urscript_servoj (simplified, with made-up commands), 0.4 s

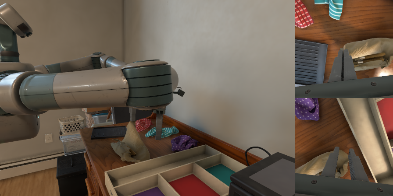R joints 101 53 -98 107 -82 89 -87, 575 -304 125, -1 2 -100, -63 -78 -1, 26. L joints 108 9 -105 93 107 -76 80, 573 -54 133, 0 -2 -100, 0 -100 2, 2. Torso joints 580. Base. Camera 158 -876 423, 52 84 -18, 85 -52 2
right: servoj([1.7689, 0.9238, -1.7054, 1.8760, -1.4330, 1.5465, -1.5174])
right: rq_move(204)
left: servoj([1.8774, 0.1505, -1.8308, 1.6178, 1.8748, -1.3334, 1.3941])
left: rq_move(251)
set_torso([0.580])
set_base([0.000, 0.000, 0.0000])

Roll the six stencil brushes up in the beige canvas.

right: servoj([1.7655, 0.9211, -1.7035, 1.8559, -1.4281, 1.5357, -1.1921])
left: servoj([1.8911, 0.1619, -1.8182, 1.6561, 1.8823, -1.3322, 1.4212])
left: rq_move(253)
